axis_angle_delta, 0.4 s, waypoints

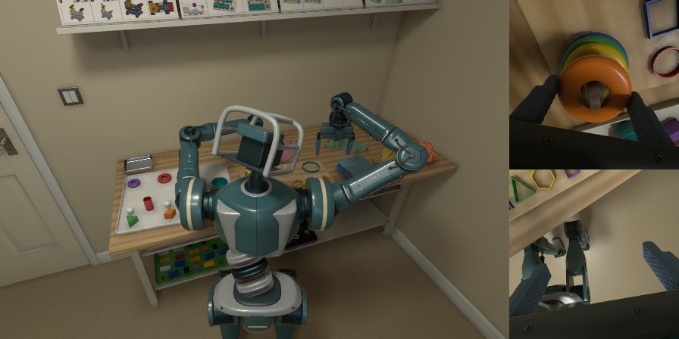R 285 -304 289, 0 0 -100, 0 -100 0, 110. L 486 7 111, 0 0 -100, -95 32 0, 80. Base. Camera -686 -4 909, 81 1 -59, 1 -100 -1

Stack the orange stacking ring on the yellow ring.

right position: 0.0 0.0 0.0
left position: -0.1 0.0 -1.9; rotation: 0.28 -0.79 0.55 0.1; gripper: 7.5
base: 0.0 0.0 0.0
